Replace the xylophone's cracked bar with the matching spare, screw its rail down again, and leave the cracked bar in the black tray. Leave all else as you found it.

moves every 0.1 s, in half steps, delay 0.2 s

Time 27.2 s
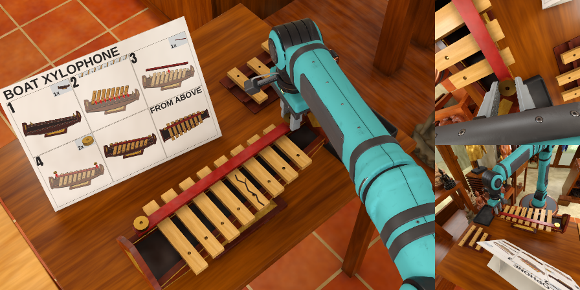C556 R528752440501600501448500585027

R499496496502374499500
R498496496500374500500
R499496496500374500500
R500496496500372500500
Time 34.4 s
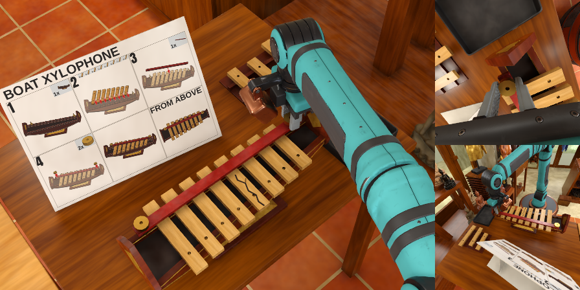C556 R528751440499600500549501413027

R499490496500404500500
R498490496500448500500
hold
hold
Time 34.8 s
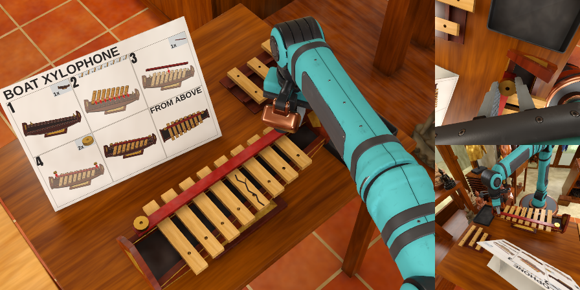C556 R528750439499600500596501471027

hold
R500486498502500500500
R500472498
R500454498
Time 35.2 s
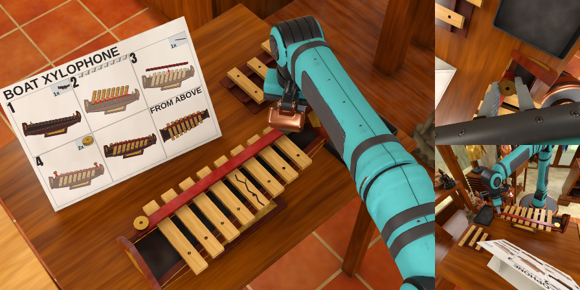C556 R528750440499600499597500478027

R496448501502504500500
R486454509500514500500
R469466518500526500500
R445482535500544500500
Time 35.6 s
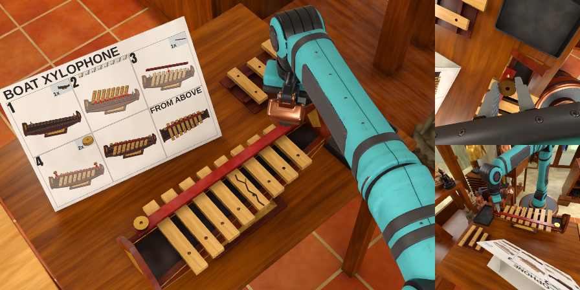C556 R528743440500600500597500476027

R425490549500560500500
R416500559500570500500
R415508558501568502500
R432532546501556502500
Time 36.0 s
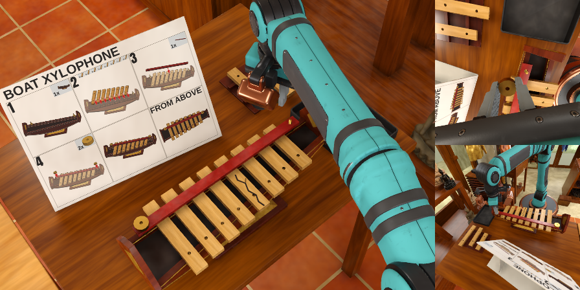C556 R518740447500600500586500449027

R451560532501540502500
R473598516501522501500
R489624504
R498634496
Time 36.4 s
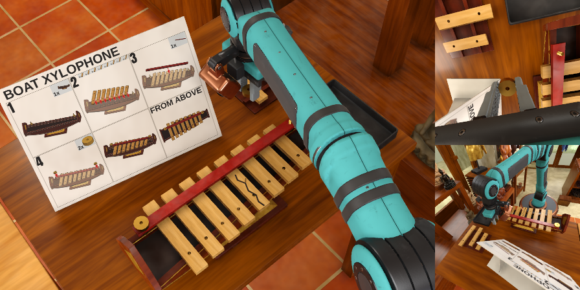C556 R507745455500600500566500425027

R501626496
R500602497
R501576498
R500552497
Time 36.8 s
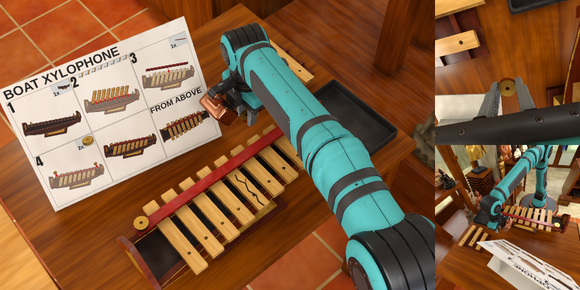C556 R505771455500600500563501422027

R501536498
R500520497
R501506498500500500514
R500498497500500500513
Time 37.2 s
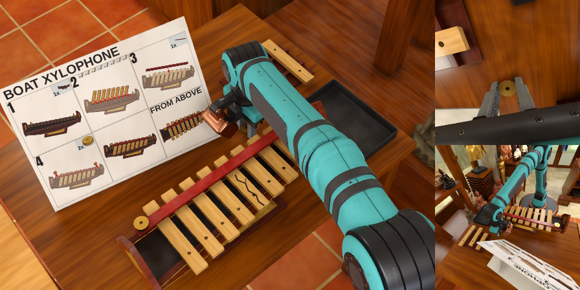C556 R505782455500600500563501422027

hold
hold
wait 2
R501472498
R501444498
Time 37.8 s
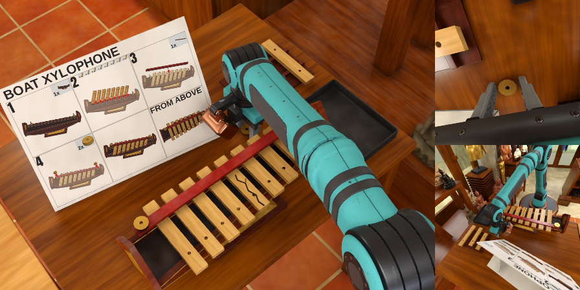C556 R505782455500600500563501422040

R500402497
R499378494
R499360494501502498500
R499360492501506498500
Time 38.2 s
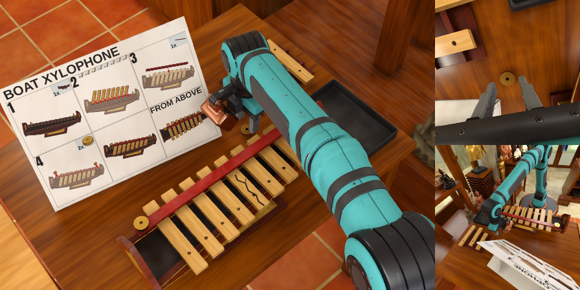C556 R505771455499600500563501422040

R491376482500520500500
R482404471500538500500
R468440452500562500500
R455470436500582500500
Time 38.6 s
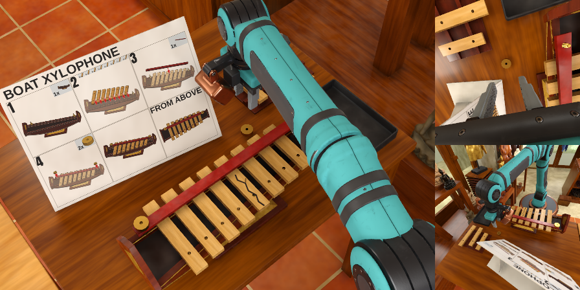C556 R504747453500600501557501418040

R446486421500600500500
R440490414499608502500
R437494413500612502500
R439494411500614502500
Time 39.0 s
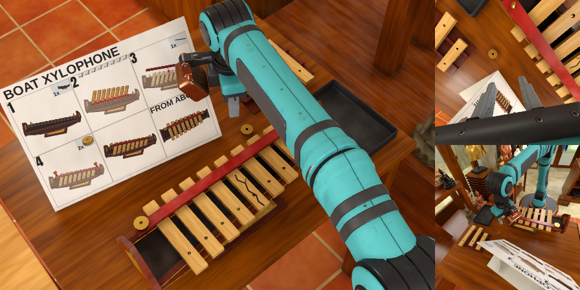C556 R496742442500600501508501400040

R442496411500614500500
R444494412500612500500
R445494414501612502500
R442492415501612501500
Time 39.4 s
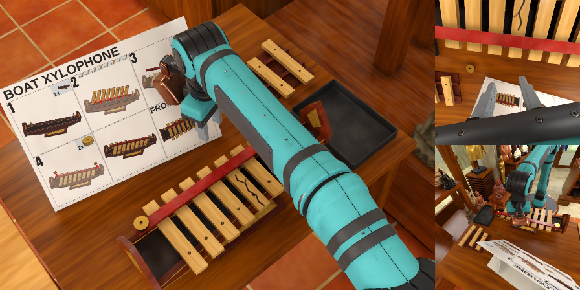C556 R485741426501600501440501420040

R440492415500612503500
R440492416499612502500
R442494419499612502500
R444496420500612500500
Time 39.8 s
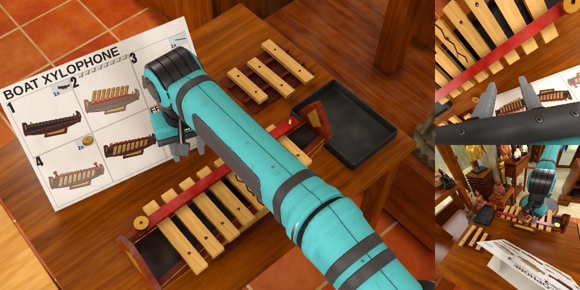C556 R474740411500600501402501478040

R446496416500612500500
R448496416500610500500
R448494418499608503500
R450494423499604503500
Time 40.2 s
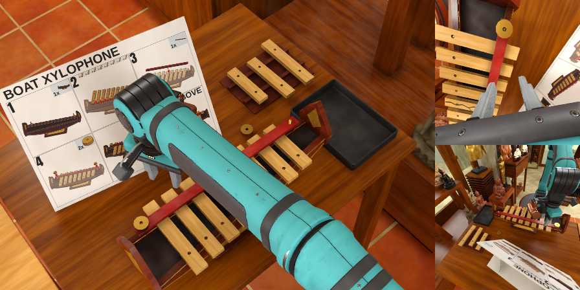C556 R464740396501600501412500547040

R457496433499590501500
R469498446500572500500
R479512465500548500500
R489524480499528502500
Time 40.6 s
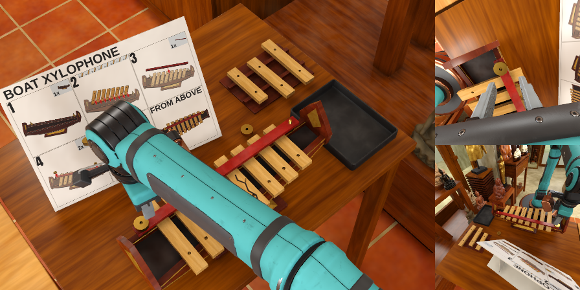C556 R455740383501600501455500590040

R496526492
hold
R502502499500500500500
R502498499
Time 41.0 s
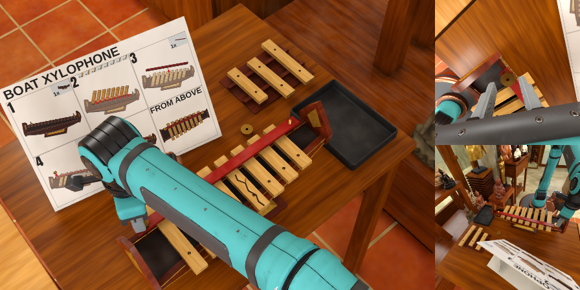C556 R452744379500600500472500596040

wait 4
R504496499
hold
hold
R504498501
hold
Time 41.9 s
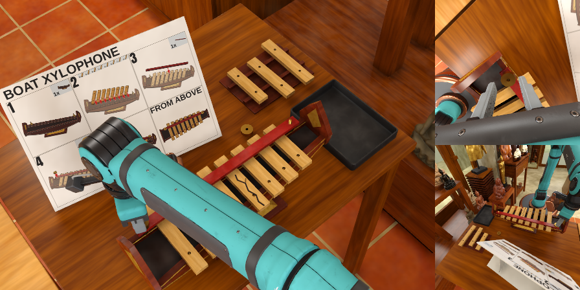C556 R452744379501600501472500596040

hold
R502514499
R504530499498502501500
R504542499
R506538500
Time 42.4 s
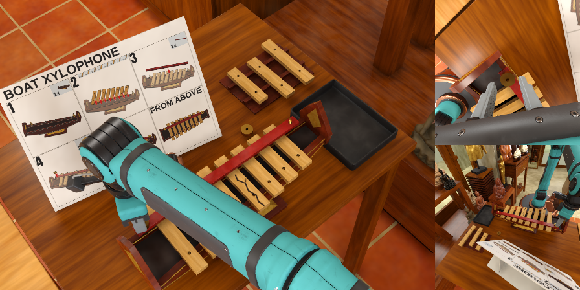C556 R453744379500600501472500596040

R504522499
R504508499500500500484
hold
hold
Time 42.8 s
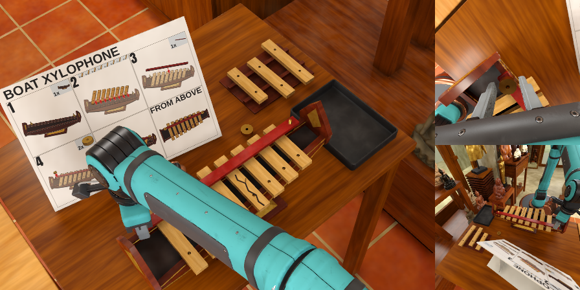C556 R453752379500600499473501596040

hold
R502496499500492500500
R502496499502452501495
R502496499502408501500
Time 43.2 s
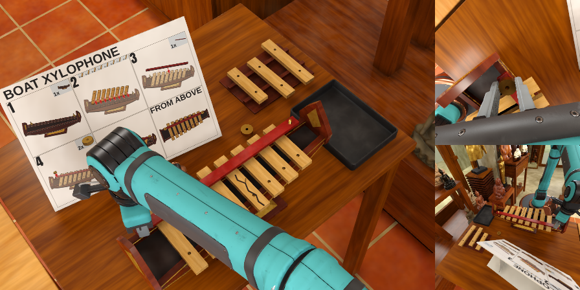C556 R453752379500600499472501596027

R503496499502378501500
R503496499500370500500
R503496500501368501500
R504496499501368502500
